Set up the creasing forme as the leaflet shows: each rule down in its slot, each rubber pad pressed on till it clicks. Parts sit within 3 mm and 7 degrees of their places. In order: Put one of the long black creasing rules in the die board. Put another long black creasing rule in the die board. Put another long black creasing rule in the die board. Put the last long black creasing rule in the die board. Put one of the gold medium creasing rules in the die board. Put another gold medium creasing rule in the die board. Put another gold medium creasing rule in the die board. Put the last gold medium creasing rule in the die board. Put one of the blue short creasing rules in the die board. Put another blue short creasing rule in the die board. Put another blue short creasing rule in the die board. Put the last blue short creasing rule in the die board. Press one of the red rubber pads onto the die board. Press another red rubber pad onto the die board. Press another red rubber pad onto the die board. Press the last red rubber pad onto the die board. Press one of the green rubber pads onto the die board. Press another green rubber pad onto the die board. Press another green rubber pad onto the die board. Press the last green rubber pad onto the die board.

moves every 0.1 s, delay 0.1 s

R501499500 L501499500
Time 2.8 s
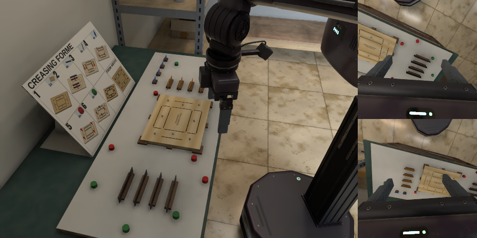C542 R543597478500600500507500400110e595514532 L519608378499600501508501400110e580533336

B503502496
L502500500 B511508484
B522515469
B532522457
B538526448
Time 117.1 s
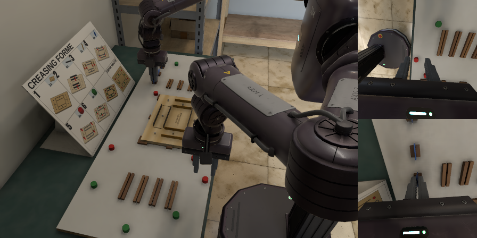C542 R473671502501600500597499475002e542574509 L513647365501600501403501524032e539559300

hold
R501493501
R501487500
R501482498500497501500e499488501
R502479494500493500500
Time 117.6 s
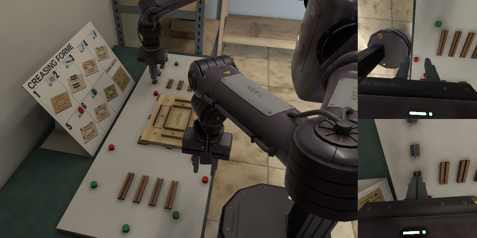C542 R473668502500600500597500475001e543573510 L513647365501600501403501524032e539559300

R504479485500489500500
R506481476500486500500
R505487473500484500500
R504495473500484500500
R504499474500484500500
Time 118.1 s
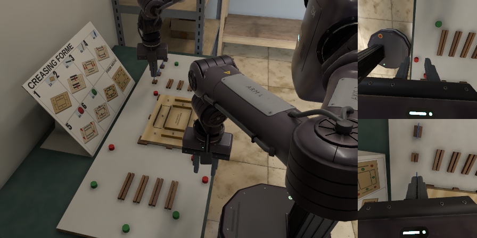C542 R474659491500600500600500500001e543566510 L513647365501600501403501524032e539558300

R504500475500483500500
R504500476500483500500
R504500477500484500500
R504500477499484500500
R504500478499483500500
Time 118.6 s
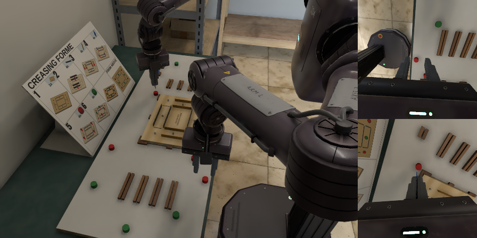C542 R475659477500600500595500532001e540564505 L513647365501600501403501524032e539558300

R504500478500483500500
R504500477500484500500e494495484
R504499476500484500500
R503498477500483500500
R503498477500483501500
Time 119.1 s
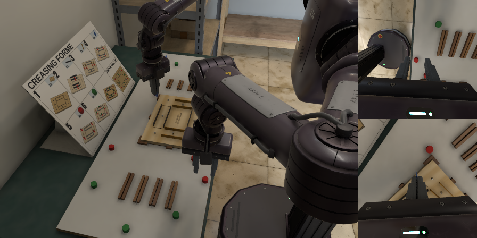C542 R476659463500600500580499561001e537562498 L513647365501600501403501524032e540559300

R504499477500484501500
R504499476499484500500
R504499476499484500500
R505499475500483500500
R505498473500483500500
